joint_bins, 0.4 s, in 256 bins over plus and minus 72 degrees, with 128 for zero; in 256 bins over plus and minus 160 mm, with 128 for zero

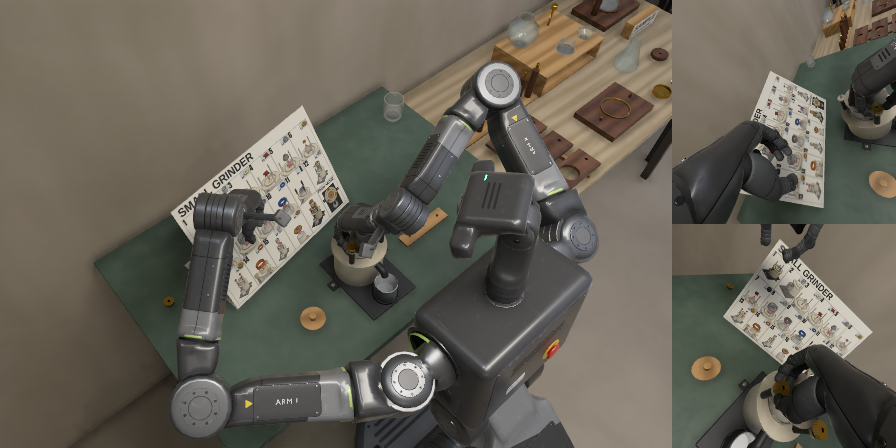R joints 126 13 -100 125 -105 76 -77, 359 49 981, 0 0 -100, 97 24 0, 14, tips 13 33 123, 25 62 125, 5 64 125, -10 43 56, -22 42 51. L joints 109 60 -73 104 103 -79 3, 469 224 1092, 0 0 -100, -70 71 0, 26, tips 16 -27 124, 24 -67 126, 6 -68 125, -10 -40 66, -22 -39 60. Torso joints 229. Base. Camera -160 529 2078, 44 -37 -82, -65 -76 -1

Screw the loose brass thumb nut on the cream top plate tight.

128 128 128 128 128 128 127 42 121 108 136 131 138 131 128 140 133 128 128 128 128 128 128 128 128 128 128 128 128 128 69 128 128 128 128 128 128 128 128 128 128 128 128 128 128 128 128 128 128 128
